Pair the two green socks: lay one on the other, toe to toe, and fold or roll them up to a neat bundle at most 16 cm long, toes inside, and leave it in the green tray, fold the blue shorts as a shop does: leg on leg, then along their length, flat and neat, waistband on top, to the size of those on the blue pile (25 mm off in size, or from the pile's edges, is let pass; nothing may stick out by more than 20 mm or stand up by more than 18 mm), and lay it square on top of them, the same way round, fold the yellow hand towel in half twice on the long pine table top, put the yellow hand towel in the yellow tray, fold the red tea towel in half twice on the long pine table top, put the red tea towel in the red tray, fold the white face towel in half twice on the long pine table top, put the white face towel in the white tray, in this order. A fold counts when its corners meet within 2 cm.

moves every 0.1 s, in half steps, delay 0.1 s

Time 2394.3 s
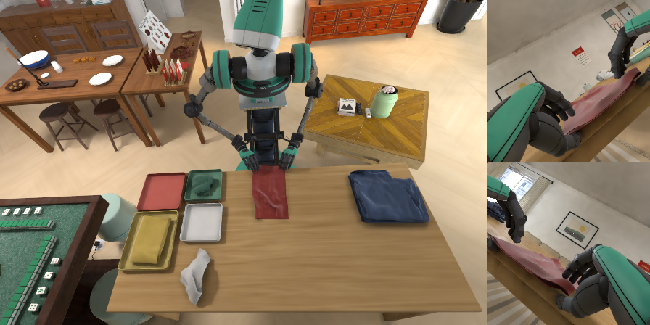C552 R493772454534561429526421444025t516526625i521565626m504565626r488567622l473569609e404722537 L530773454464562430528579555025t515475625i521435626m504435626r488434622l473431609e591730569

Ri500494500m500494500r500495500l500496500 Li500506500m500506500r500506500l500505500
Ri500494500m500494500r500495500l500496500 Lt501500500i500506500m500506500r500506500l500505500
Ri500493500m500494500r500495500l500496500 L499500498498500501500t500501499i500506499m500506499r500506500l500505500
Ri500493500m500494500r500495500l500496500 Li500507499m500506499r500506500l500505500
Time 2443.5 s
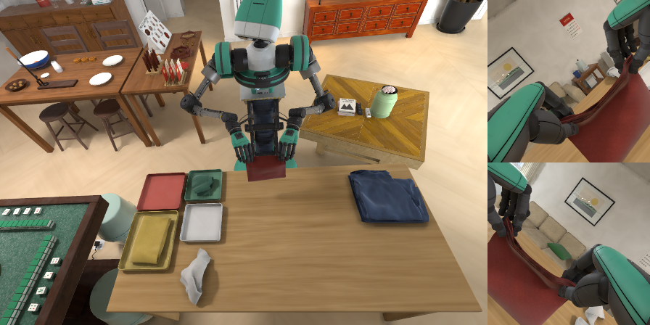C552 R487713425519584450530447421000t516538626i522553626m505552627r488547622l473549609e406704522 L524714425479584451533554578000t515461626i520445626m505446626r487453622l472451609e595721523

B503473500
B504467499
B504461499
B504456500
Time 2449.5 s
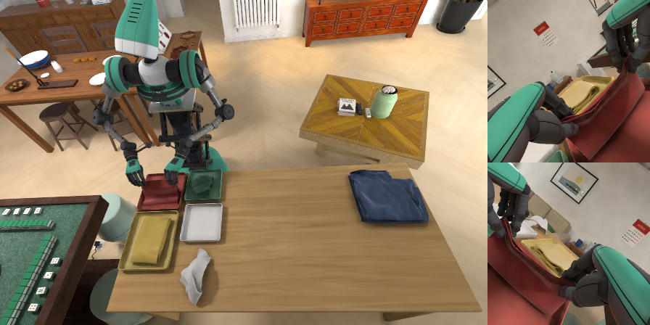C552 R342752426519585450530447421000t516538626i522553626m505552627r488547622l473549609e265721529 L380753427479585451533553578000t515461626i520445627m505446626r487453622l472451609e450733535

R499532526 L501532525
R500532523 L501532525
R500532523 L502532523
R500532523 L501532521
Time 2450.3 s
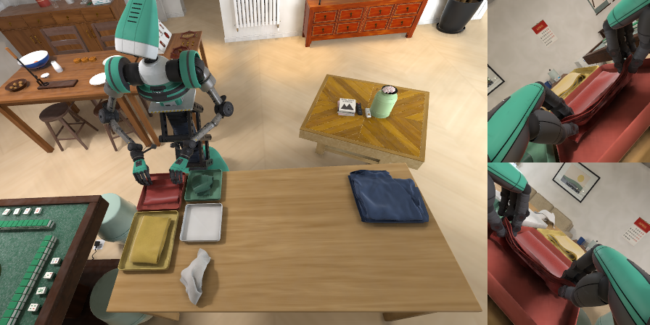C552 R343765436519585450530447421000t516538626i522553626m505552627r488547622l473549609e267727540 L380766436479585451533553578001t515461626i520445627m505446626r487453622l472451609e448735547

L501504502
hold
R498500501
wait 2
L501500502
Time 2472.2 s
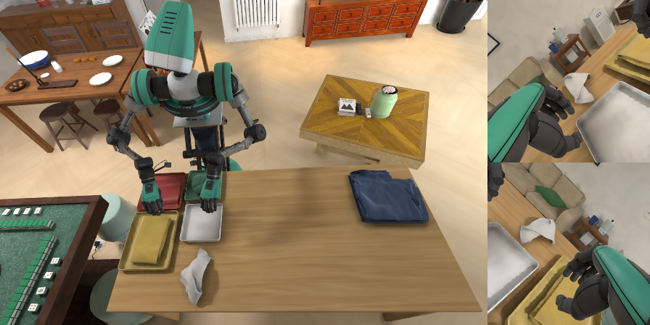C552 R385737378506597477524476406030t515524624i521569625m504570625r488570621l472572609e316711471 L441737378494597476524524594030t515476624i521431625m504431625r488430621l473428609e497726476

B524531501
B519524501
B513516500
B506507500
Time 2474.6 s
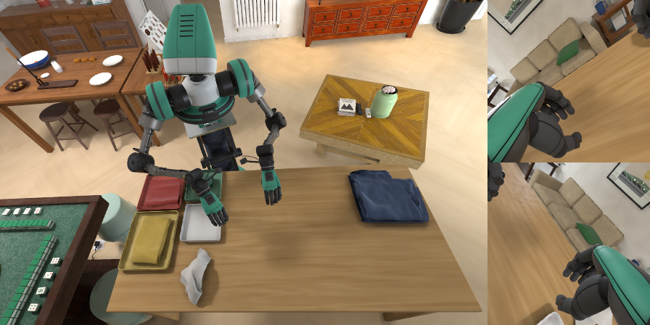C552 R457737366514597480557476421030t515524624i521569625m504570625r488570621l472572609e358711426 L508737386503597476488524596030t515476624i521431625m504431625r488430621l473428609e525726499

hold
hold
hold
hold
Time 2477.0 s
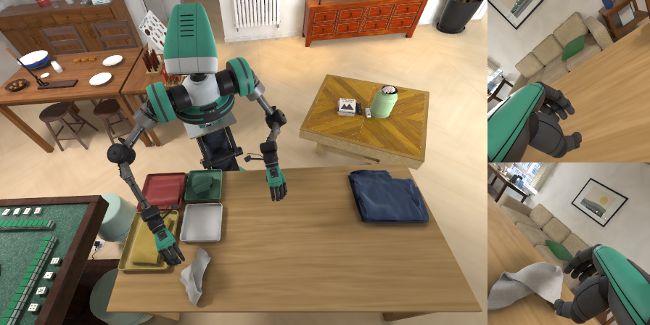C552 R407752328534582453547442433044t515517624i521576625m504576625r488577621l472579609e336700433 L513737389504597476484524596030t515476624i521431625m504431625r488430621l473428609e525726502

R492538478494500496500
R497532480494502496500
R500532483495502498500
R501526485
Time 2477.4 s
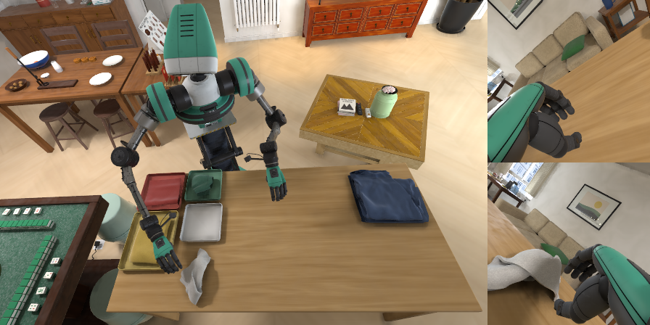C552 R404760323537578449545437437044t515517624i521576625m504576625r488577621l472579609e342702430 L513737389504597476484524596030t515476624i521431625m504431625r488430621l473428609e525726502

R501520487
R501512491
R501508497
R499502498499500498500
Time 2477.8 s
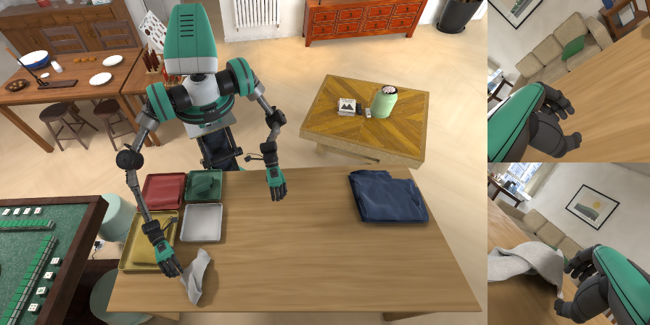C552 R404765320537577448544436437044t515517624i521576625m504576625r488577621l472579609e346705428 L513737389504597476484524596030t515476624i521431625m504431625r488430621l473428609e525726502

hold
R500498500
hold
hold
R500500500
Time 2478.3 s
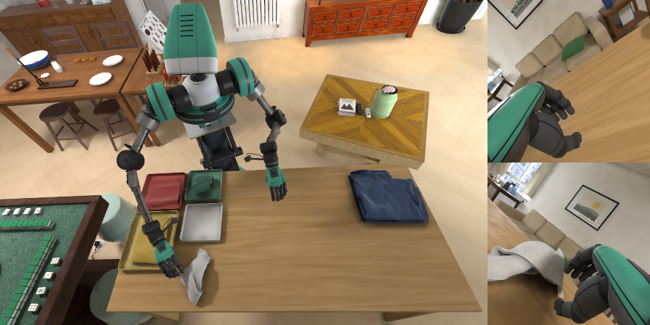C552 R404765320537576447544435437044t515517624i521576625m504576625r488577621l472579609e347705427 L513737389504597476484524596030t515476624i521431625m504431625r488430621l473428609e525726502

R502502499
R507502495497500499500
R510504492
R511506489497500499500
R510506488497500499500
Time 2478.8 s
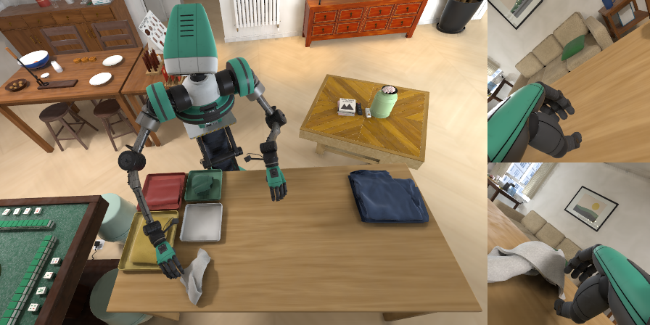C552 R406766319538576447543435438044t515517624i521576625m504576625r488577621l472579609e349706427 L513737389504597476484524596030t515476624i521431625m504431625r488430621l473428609e525726502

R512504487497500499500
R513500484497500499500
R514502486
R516502486
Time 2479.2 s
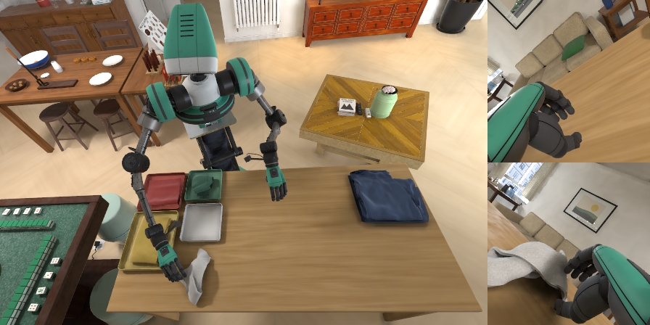C552 R408767316539574445543433439044t515517624i521576625m504576625r488577621l472579609e354707425 L513737389504597476484524596030t515476624i521431625m504431625r488430621l473428609e525726502

R515500484
R515498484
R511498485
R511498485
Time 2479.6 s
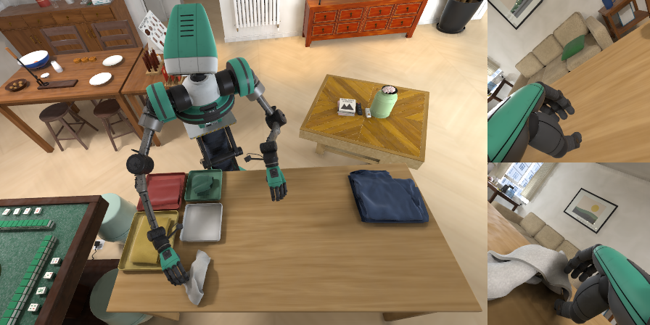C552 R411767313539574445543433439044t515517624i521576625m504576625r488577621l472579609e360707422 L513737389504597476484524596030t515476624i521431625m504431625r488430621l473428609e525726502

R506496487
R501490487
R496490489
R495488491
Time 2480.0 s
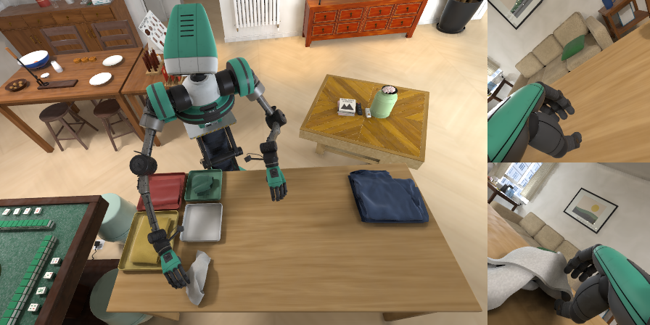C552 R413766310539574445543433439044t515517624i521576625m504576625r488577621l472579609e364706420 L513737389504597476484524596030t515476624i521431625m504431625r488430621l473428609e525726502

R496490495
R497492497
hold
hold
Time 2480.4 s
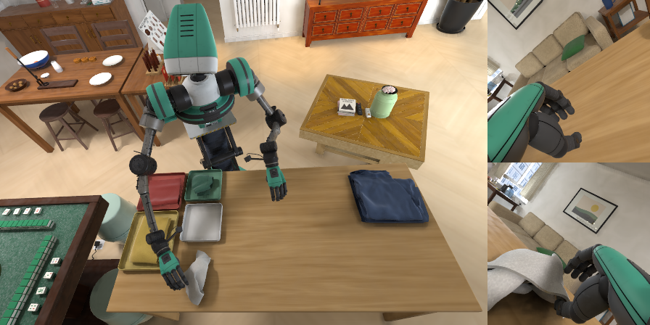C552 R412764308539574445543433439044t515517624i521576625m504576625r488577621l472579609e365705419 L513737389504597476484524596030t515476624i521431625m504431625r488430621l473428609e525726502

hold
hold
hold
R503498501
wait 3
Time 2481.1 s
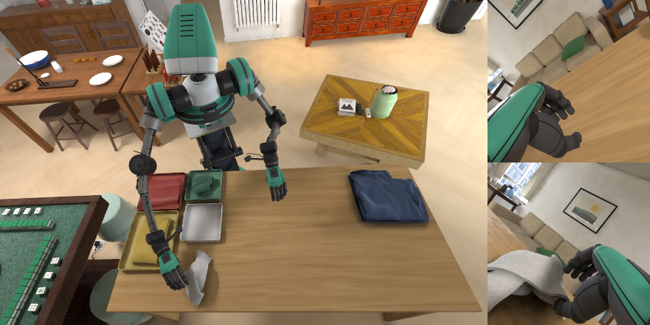C552 R412764308539574445543433439044t515517624i521576625m504576625r488577621l472579609e364705419 L513737389504597476484524596030t515476624i521431625m504431625r488430621l473428609e525726502

R500500500
hold
R503500497
R502500495
R504500494
R504500492
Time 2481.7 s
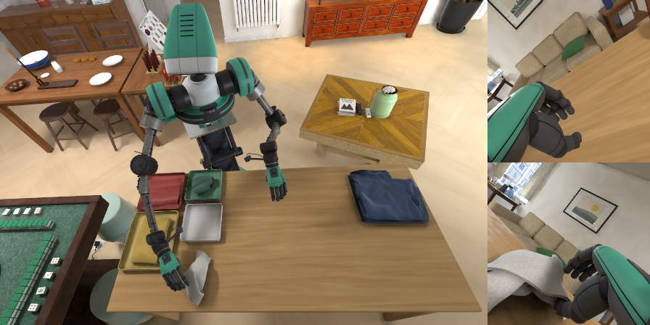C552 R413764308539574445543433439044t515517624i521576625m504576625r488577621l472579609e366705418 L513737389504597476484524596030t515476624i521431625m504431625r488430621l473428609e525726502

R504502494
R502502495
hold
R501500497
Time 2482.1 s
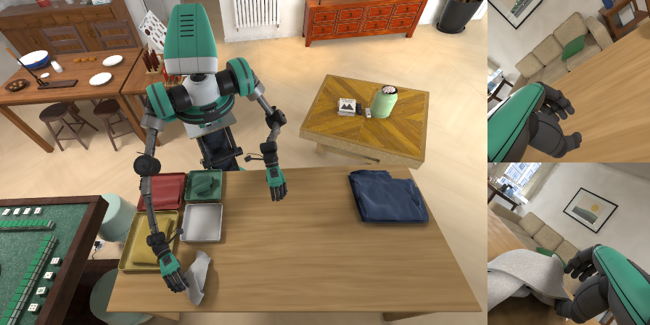C552 R413765306539574445543433439044t515517624i521576625m504576625r488577621l472579609e370705417 L513737389504597476484524596030t515476624i521431625m504431625r488430621l473428609e525726502

hold
hold
hold
Rt500506500i500495500m500495500r500495500l500496500
hold
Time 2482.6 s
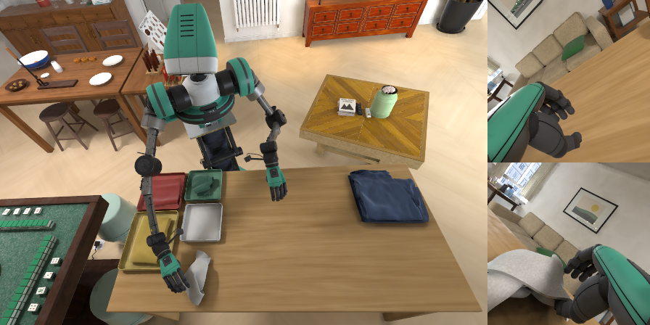C552 R413765306539574445543433439044t515518624i521576625m504576625r488577621l472579609e371705417 L513737389504597476484524596030t515476624i521431625m504431625r488430621l473428609e525726502

Rm500495500l500496500
R499502503t500504500i500496500m500495500r500496500l500495500
Rt500503500i500496500m500495500r500496500
R499502503t500503500i500496500m500495500r500496500l500495500
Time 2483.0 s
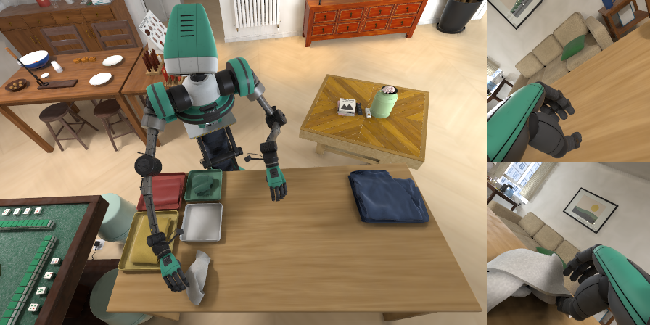C552 R413765306539574445543433439031t515524624i521570625m504569625r488571621l472573609e371705417 L513737389504597476484524596030t515476624i521431625m504431625r488430621l473428609e525726502

R498502501t500504500i500496500m500495500r500496500l500495500
R498504501t500504500i500496500m500495500r500496500l500495500
R499502503t500504500i500496500m500495500r500496500l500495500
R499502503t500504500i500496500m500495500r500496500l500495500
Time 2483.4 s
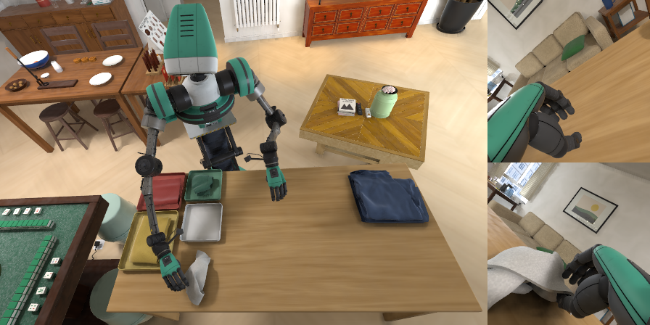C552 R413766307539574445543433439021t515528624i521565625m504563625r488566621l472567609e372705417 L513737389504597476484524596030t515476624i521431625m504431625r488430621l473428609e525726502

R499502503t500504500i500496500m500495500r500496500l500494500
R500502500t500504500i500496500m500494500r500496500l500494500
R500502500t500504500i500495500m500494500r500496500l500494500
Rt500504500i500495500m500494500r500496500l500494500
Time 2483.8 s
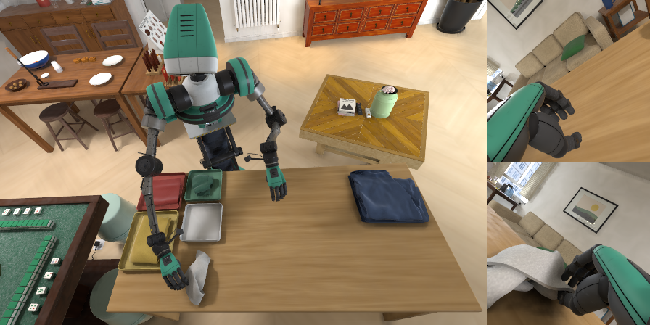C552 R412766307539574445543433439011t515532624i521561625m504557626r488561621l472560609e372706417 L513737389504597476484524596030t515476624i521431625m504431625r488430621l473428609e525726502

Rt500504500i500495500m500494500r500496500l500494500
R498500501t500504500i500495500m500494500r500496500l500494500
Rt500505500i500495500m500494500r500496500l500494500
Rt500505500i500494500r500496500l500495500
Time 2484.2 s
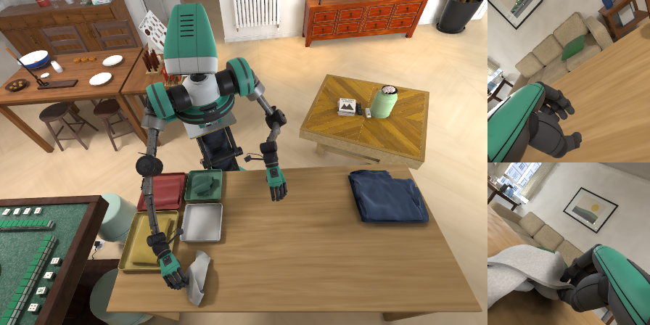C552 R413767307539574445543433439001t515536625i521555626m504550626r488556621l472553610e372706417 L513737389504597476484524596030t515476624i521431625m504431625r488430621l473428609e525726502

Rt500506500i500494499m500497499r500496500
Rt500508499i500493498r500496500
Rt500509497i499495498m501496497r500494500
Rt501516494i499491497m501494497
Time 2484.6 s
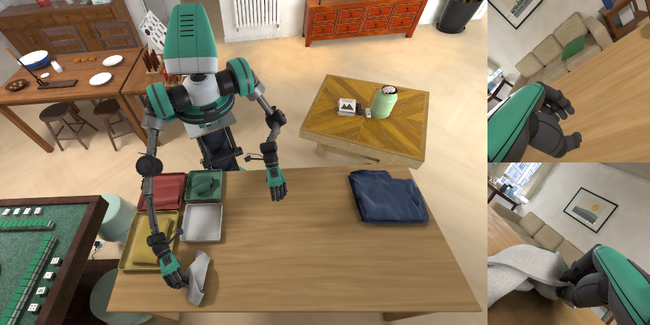C552 R412767307539574445543433439000t515537626i522553626m503549627r488552621l472549610e372706417 L513737389504597476484524596030t515476624i521431625m504431625r488430621l473428609e525726502

Rt502523491i498486495m501492496
Rt502525490r500498500
Rm501492496
Ri498487495
hold
R501496502
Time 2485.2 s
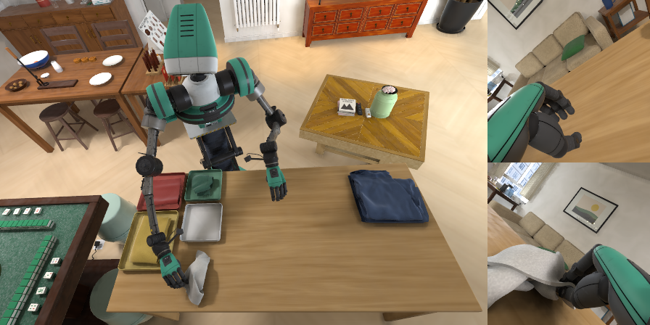C552 R412767307539574445543433439000t515537625i521551626m504548626r488547622l472549610e372706417 L513737389504597476484524596030t515476624i521431625m504431625r488430621l473428609e525726502

R501490502
R500476504
R499462509
R501448515503500501500
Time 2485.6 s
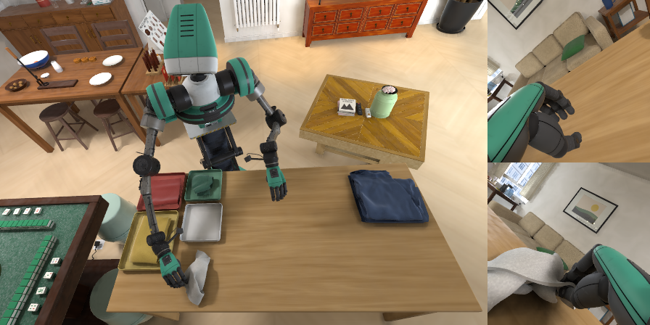C552 R413764307539574445543433439000t515538625i520551626m504548626r488547622l472549610e367705418 L513737389504597476484524596030t515476624i521431625m504431625r488430621l473428609e525726502

R504434518
R507428519503500501500
R510428520
R512428521
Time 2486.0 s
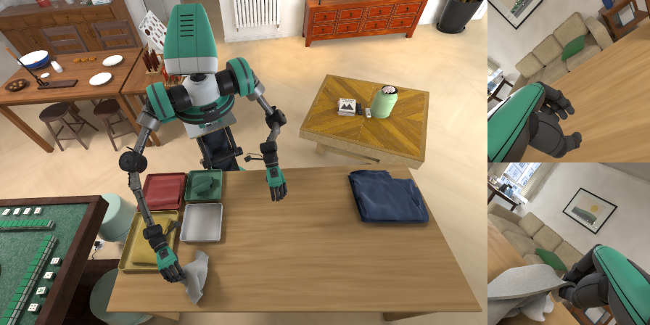C552 R413752311538575446543434438000t515538625i520551626m504548626r488547622l472549610e352700421 L513737389504597476484524596030t515476624i521431625m504431625r488430621l473428609e525726502

R510430522503498501500
R513430523
R515430524503500501500
R518432525
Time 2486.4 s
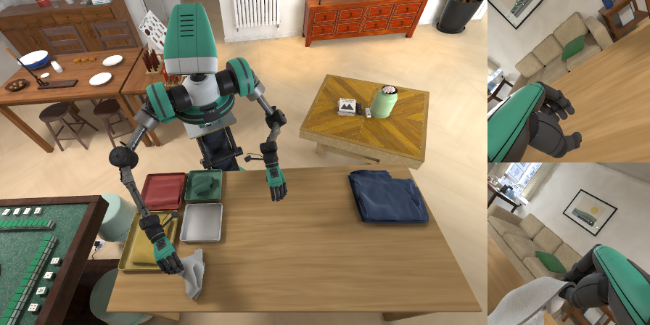C552 R416736315537576447544435437000t515538625i520551626m504548626r488547622l472549610e344695424 L513737389504597476484524596030t515476624i521431625m504431625r488430621l473428609e525726502

R522432524
R526432524501500502500
R529432527503502501500
R529432527
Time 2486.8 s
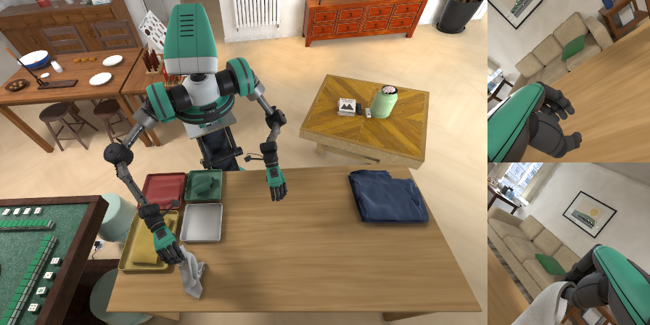C552 R420722320536577448544437437000t515538625i520551626m504548626r488547622l472549610e339691426 L513737389504597476484524596030t515476624i521431625m504431625r488430621l473428609e525726502

R532436529
R532438529501502502500
R535440530
R535442532503502501500
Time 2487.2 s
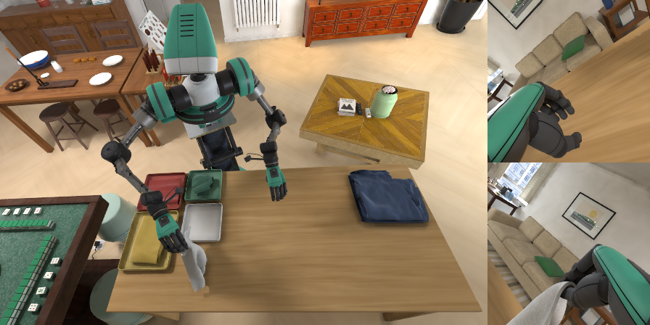C552 R427709326535578448544438435000t515538625i520551626m504548626r488547622l472549610e338689425 L513737389504597476484524596030t515476624i521431625m504431625r488430621l473428609e525726502

R536444534
R535446536503502501500e507488489
R535446536e510488488
R537448537503504501500e516492486
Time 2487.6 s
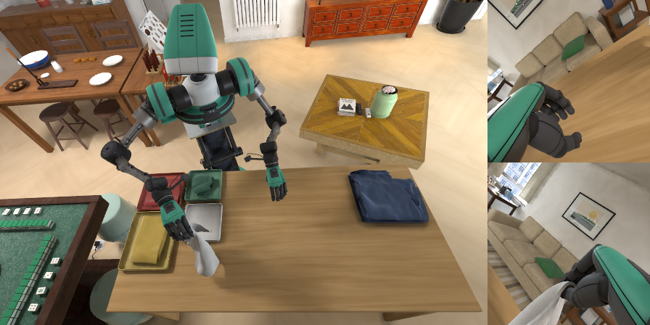C552 R434697333533579449543439434000t515538625i520551626m504548626r488547622l472549610e340687424 L513737389504597476484524596030t515476624i521431625m504431625r488430621l473428609e525726502

R540448538
R543452540500504500500
R543452541500504500500
R544454543503504501500
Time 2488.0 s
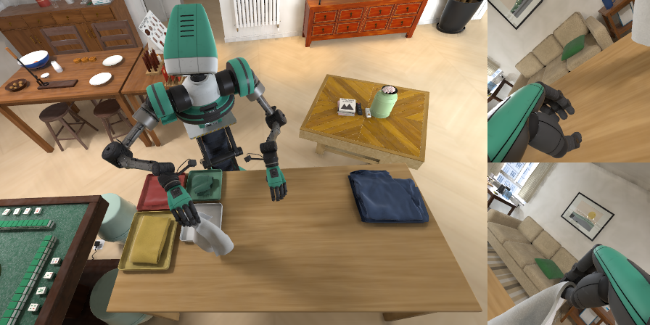C552 R443686341532580449541440432000t515538625i520551626m504548626r488547622l472549610e344686420 L513737389504597476484524596030t515476624i521431625m504431625r488430621l473428609e525726502

R547454545
R543460541501502502500
R537468537501504502500
R528478528
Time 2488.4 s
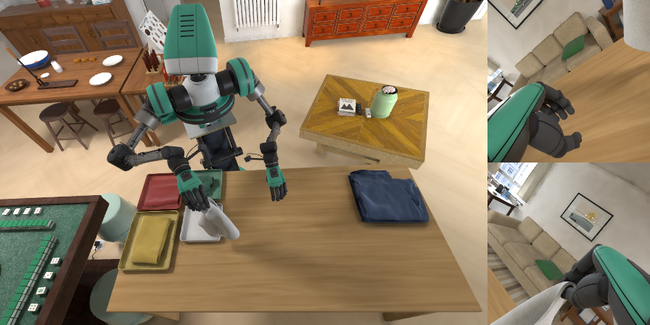C552 R452677350530580449540441430000t515538625i520551626m504548626r488547622l472549610e352685415 L513737389504597476484524596030t515476624i521431625m504431625r488430621l473428609e525726502

R520484520
R511492511
hold
hold
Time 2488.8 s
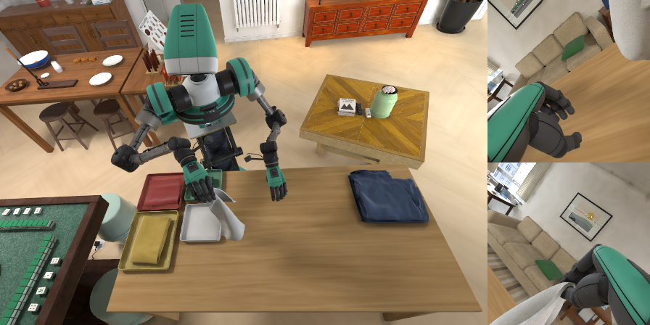C552 R457673355529581449540441430000t515538625i520551626m504548626r488547622l472549610e356685413 L513737389504597476484524596030t515476624i521431625m504431625r488430621l473428609e525726502

R500498500
hold
hold
hold
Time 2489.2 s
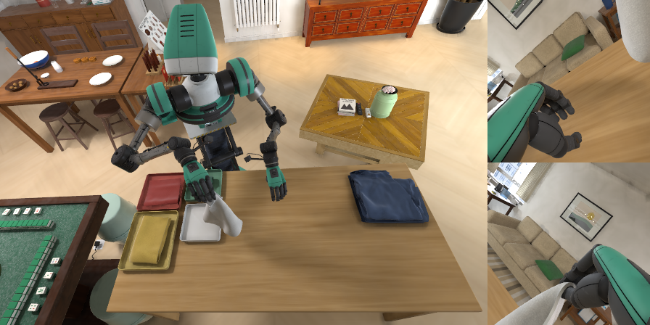C552 R457673355529581449540441430000t515538625i520551626m504548626r488547622l472549610e357685413 L513737389504597476484524596030t515476624i521431625m504431625r488430621l473428609e525726502

hold
hold
hold
hold
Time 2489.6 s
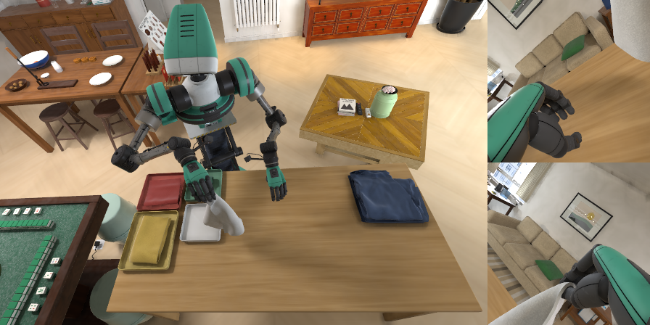C552 R457673355529581449540441430000t515538625i520551626m504548626r488547622l472549610e357685413 L513737389504597476484524596030t515476624i521431625m504431625r488430621l473428609e525726502

hold
hold
hold
hold
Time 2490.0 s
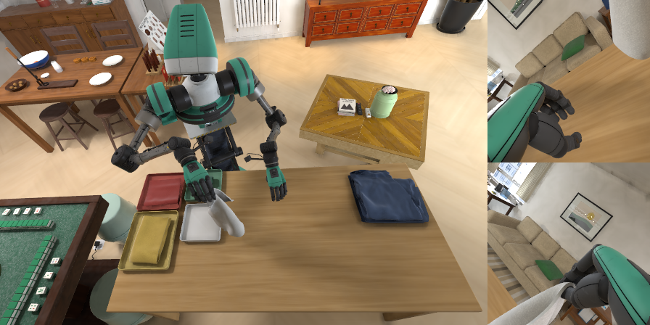C552 R457673355529581449540441430000t515538625i520551626m504548626r488547622l472549610e357685413 L513737389504597476484524596030t515476624i521431625m504431625r488430621l473428609e525726502

hold
hold
hold
hold
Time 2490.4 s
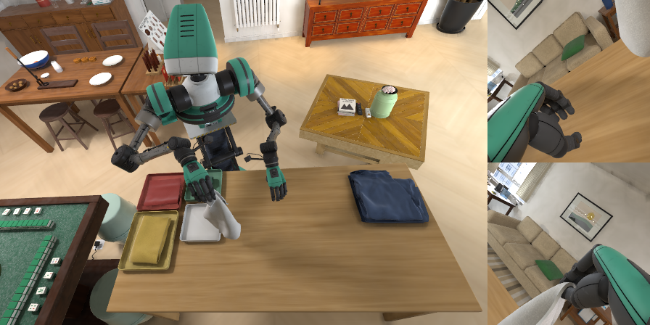C552 R457673355529581449540441430000t515538625i520551626m504548626r488547622l472549610e357685413 L513737389504597476484524596030t515476624i521431625m504431625r488430621l473428609e525726502

hold
hold
hold
hold
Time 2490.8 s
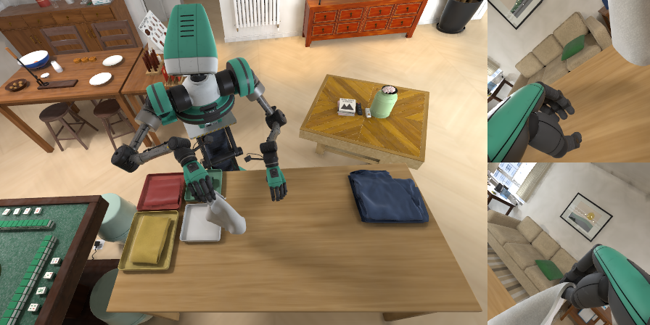C552 R457673355529581449540441430000t515538625i520551626m504548626r488547622l472549610e357685413 L513737389504597476484524596030t515476624i521431625m504431625r488430621l473428609e525726502

hold
hold
hold
hold
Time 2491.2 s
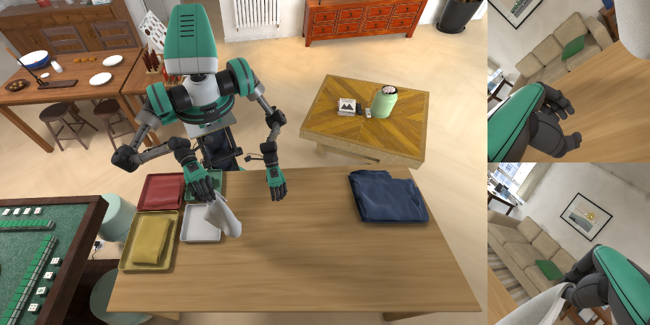C552 R457673355529581449540441430000t515538625i520551626m504548626r488547622l472549610e357685413 L513737389504597476484524596030t515476624i521431625m504431625r488430621l473428609e525726502

hold
hold
hold
hold
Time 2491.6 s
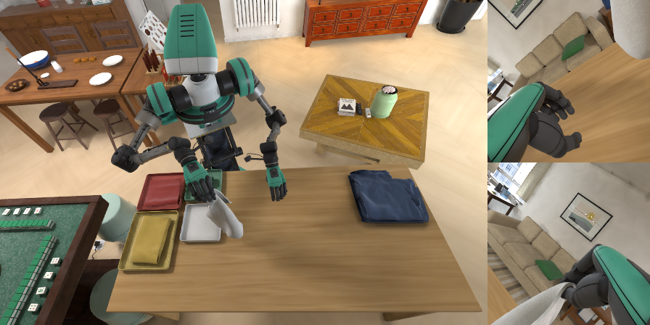C552 R457673355529581449540441430000t515538625i520551626m504548626r488547622l472549610e357685413 L513737389504597476484524596030t515476624i521431625m504431625r488430621l473428609e525726502

hold
B499502499
B497508495
B495515490
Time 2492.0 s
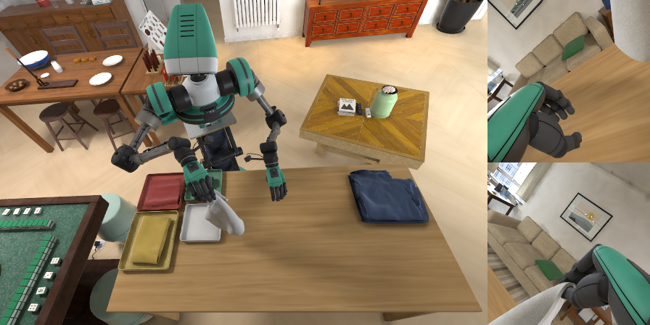C552 R457673355529581449540441430000t515538625i520551626m504548626r488547622l472549610e357685413 L513737389504597476484524596030t515476624i521431625m504431625r488430621l473428609e526726502

B493522485
B491528480
B489534476
B488539473
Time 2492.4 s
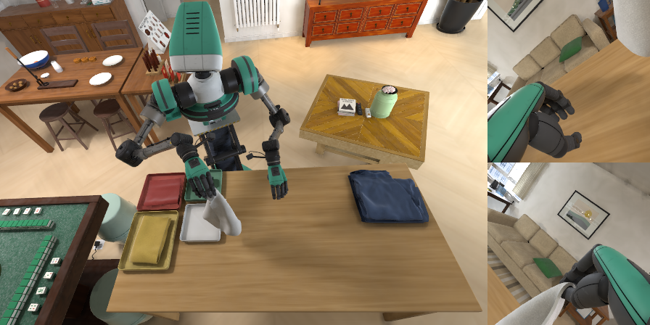C552 R457673360527581447537441428000t515537625i520551626m504548626r488547622l472549610e360685423 L514737392503597476488524596030t515476624i521431625m504431625r488430621l473428609e532726504

B487543470
B486547467
B485550465
B484552463
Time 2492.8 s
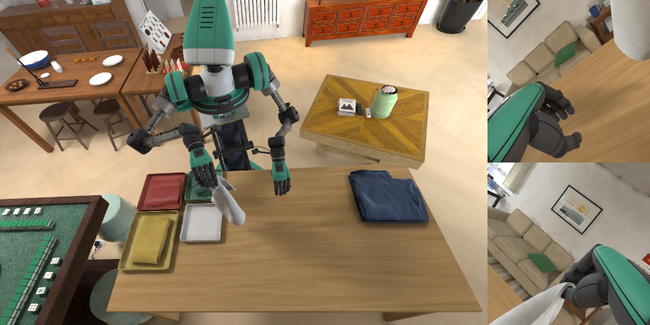C552 R458673370522581445530441425000t515537625i520551626m504548626r488547622l472549610e367685441 L518737397501597476497524597030t515476624i521431625m504431625r488430621l473428609e546726507

B484554462
B484554462
B484553463
B484551465
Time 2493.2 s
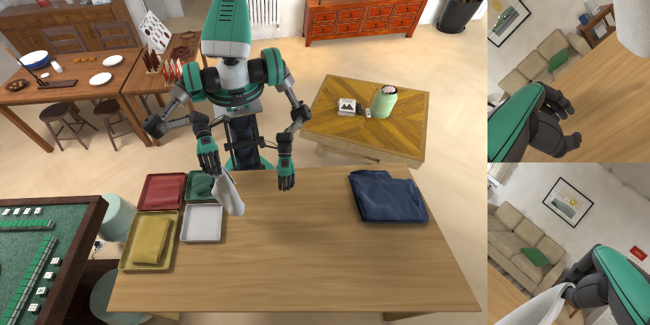C552 R461673383516581443522441422000t515537625i520551626m504549627r488547622l472549610e378685464 L524737403498597476508525597030t515476624i521431625m504431625r488430621l473428609e564726509

B485548467
B486544469
B487540471
B489536475
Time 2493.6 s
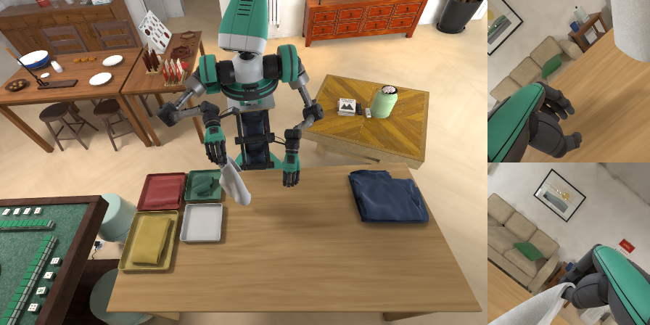C552 R466673394510581442514441421000t515537625i520551626m504549627r488547622l472549610e391685483 L530737408495597476517525595030t515476624i521431625m504431625r488430621l473428609e580726510

B491530479
B493524483
B494517488
B496510493
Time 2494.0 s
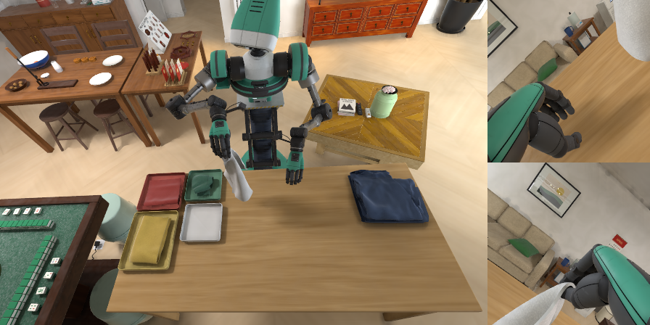C552 R469673401506581441509441420000t515537625i520551626m504549627r488547622l472549610e400685494 L534737411494597476523525594030t515476624i521431625m504431625r488430621l473428609e590726509

hold
hold
hold
hold
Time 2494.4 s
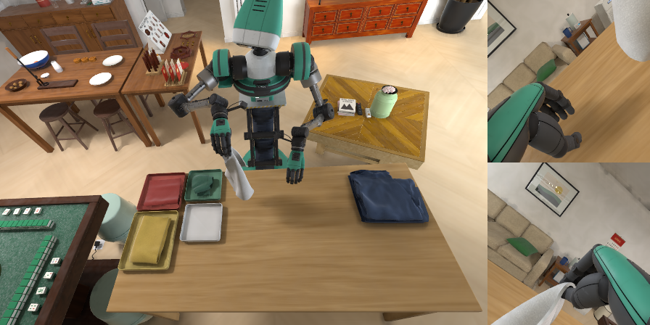C552 R469673403505581441508441420000t515537625i520551626m504549627r488547622l472549610e402685497 L534737411494597476525525594030t515476624i521431625m504431625r488430621l473428609e592726509

hold
hold
hold
hold
